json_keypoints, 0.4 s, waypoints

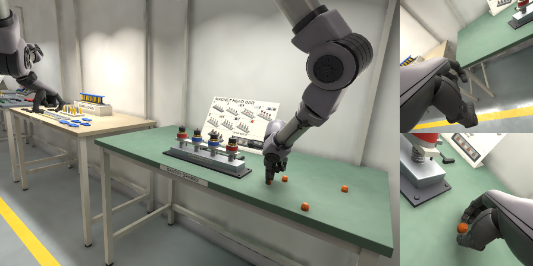R 189 -519 881, 0 0 -100, 72 -70 0, 30, tips 15 24 124, 22 69 125, 5 70 125, -11 40 66, -27 38 60. L 627 249 1066, 0 0 -100, -74 68 0, 26, tips 16 -18 109, 23 -75 110, 5 -43 74, -11 -40 66, -27 -38 59. Base. Camera -463 45 1235, 90 -38 -23, -38 -93 5
{"right": {"points": [189.6, -519.3, 1001.1, 171.3, -501.5, 881.2, 207.2, -536.5, 881.0], "thumb": [14.7, 24.1, 124.0], "index": [22.4, 68.9, 125.4], "middle": [5.0, 69.5, 125.1], "ring": [-11.3, 40.0, 66.2], "little": [-27.1, 37.9, 59.7]}, "left": {"points": [626.5, 249.2, 1185.8, 610.0, 264.7, 1065.7, 644.0, 233.3, 1065.9], "thumb": [15.8, -17.9, 108.6], "index": [23.5, -74.9, 109.9], "middle": [5.0, -43.4, 74.2], "ring": [-11.3, -40.1, 65.7], "little": [-27.0, -37.6, 59.2]}, "base": [0.0, 0.0, 0.000]}

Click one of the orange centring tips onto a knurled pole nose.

{"right": {"points": [189.2, -518.7, 997.5, 176.1, -506.0, 877.5, 201.7, -531.0, 877.4], "thumb": [15.2, 32.2, 123.5], "index": [22.3, 62.5, 125.4], "middle": [5.0, 62.4, 125.1], "little": [-27.1, 38.0, 59.8]}, "left": {"points": [626.6, 249.2, 1185.8, 610.0, 264.6, 1065.7, 644.1, 233.2, 1065.9], "thumb": [15.7, -18.1, 108.6], "index": [23.8, -74.9, 109.9], "middle": [5.0, -43.3, 73.5], "ring": [-11.5, -39.9, 65.5], "little": [-27.3, -37.6, 58.7]}, "base": [0.1, 0.1, 0.000]}
